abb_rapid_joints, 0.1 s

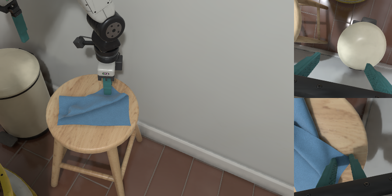R joints 4 92 -20 68 30 22 34, 618 -255 462, 0 0 -100, 91 41 0, 30. L joints -10 75 -7 91 -8 15 16, 591 75 578, 0 0 -100, 0 100 0, 110. Camera 175 -505 1114, 57 14 -81, 38 -92 11
T_ROB_R: MoveAbsJ [4.2,92.4,-19.7,67.8,29.8,21.5,34.5], vmax, fine, tool0;
T_ROB_R: g_MoveTo 30.1;
T_ROB_L: MoveAbsJ [-9.9,75.2,-7.4,91.3,-7.8,14.9,15.5], vmax, fine, tool0;
T_ROB_L: g_MoveTo 110.0;

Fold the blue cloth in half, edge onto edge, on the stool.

T_ROB_R: MoveAbsJ [4.3,92.8,-19.8,67.3,29.8,21.6,34.6], vmax, fine, tool0;
T_ROB_R: g_MoveTo 22.1;
